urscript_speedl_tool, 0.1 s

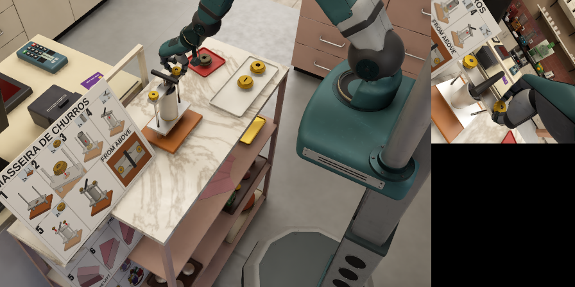R -118 923 1009, 8 99 13, -94 4 33, 12, tips 15 28 124, 15 66 125, 7 44 73. Base. Camera 1135, 0 78 62, 100 0 0

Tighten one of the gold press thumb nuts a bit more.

speedl(in_tool([-0.006, 0.002, 0.002, 0.04, 0.38, 0.57]), a=5)
rq_move(255)
set_thumb([0.006, 0.035, -0.019])
set_index([0.006, -0.028, -0.020])
set_middle([0.000, 0.000, -0.015])
set_base([0.000, 0.000, 0.00])
